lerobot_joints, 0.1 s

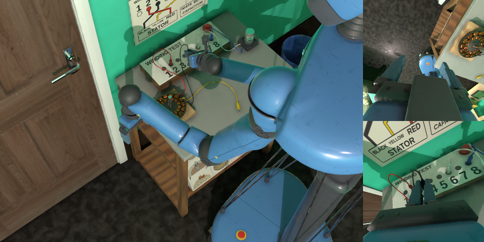R joints -19 9 76 -46 -44 -109, 644 -142 134, 80 -26 -54, -41 -90 -17, 11. L joints 10 18 95 0 -113 -10, 528 296 203, 0 0 -100, 0 -100 0, 94. Torso joints 776. Base. Camera -153 822 1675, 34 -39 -86, -76 -65 -1
{"right_j1.pos": -18.8, "right_j2.pos": 9.1, "right_j3.pos": 76.1, "right_j4.pos": -46.4, "right_j5.pos": -44.2, "right_j6.pos": -109.2, "right_grip.pos": 11, "left_j1.pos": 10.2, "left_j2.pos": 18.2, "left_j3.pos": 94.6, "left_j4.pos": 0.0, "left_j5.pos": -112.8, "left_j6.pos": -10.2, "left_grip.pos": 100, "t1.pos": 776.2, "forward.pos": 0.0, "left.pos": 0.0, "turn_left.pos": 0.0}

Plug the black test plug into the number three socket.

{"right_j1.pos": -18.3, "right_j2.pos": 12.0, "right_j3.pos": 65.7, "right_j4.pos": -61.6, "right_j5.pos": -33.7, "right_j6.pos": -102.8, "right_grip.pos": 0, "left_j1.pos": 10.2, "left_j2.pos": 18.2, "left_j3.pos": 94.6, "left_j4.pos": 0.0, "left_j5.pos": -112.8, "left_j6.pos": -10.2, "left_grip.pos": 100, "t1.pos": 776.3, "forward.pos": 0.2, "left.pos": 0.0, "turn_left.pos": 0.0}
